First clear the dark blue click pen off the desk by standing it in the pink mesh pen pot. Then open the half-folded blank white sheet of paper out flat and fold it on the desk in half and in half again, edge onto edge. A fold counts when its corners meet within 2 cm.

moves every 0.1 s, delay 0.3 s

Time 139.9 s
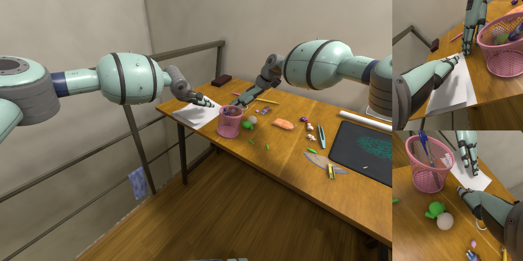C539 R558594391523597490412525540030t555604574i527643597m505655601r483645598e591525310 L504592384501600500450500413028t556396575i527357597m504350607r483358601e428528311

R499506497498500498500m499498503 L500512498
Rm499496504 L500511499
Rm499496504 L500511499
L500510498m500501500
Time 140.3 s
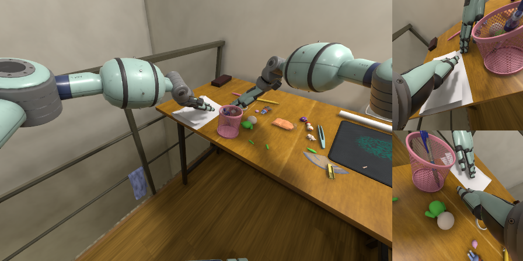C538 R558595391521597491411523540030t555604574i527643597m505656598r483645598e592526310 L505597384501600499450500413028t556396575i527357597m504350607r483358601e429530312

L499509497m501500499
R501504497 L500508497m501500499
Rm500496506 Lm501500499
Rm500495507 L501506497m501500498r499497496
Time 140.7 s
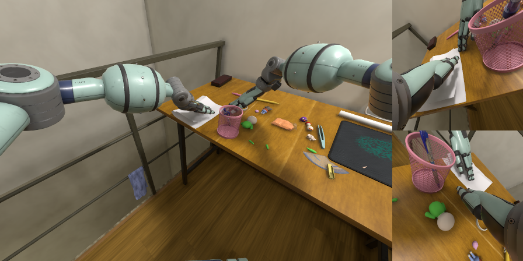C538 R558595391521597491411523540031t555604574i527643597m504656597r483645598e592526310 L505599385502600501450502413030t556396575i527357597m504347602r483358601e428531312

L502506496m501500498r499497496
Rm500493509 L503505495m502500497r499497495
Rm500492509 L503505494m502500496r500496494
Rm500491510 L503504494m503500497r500497494
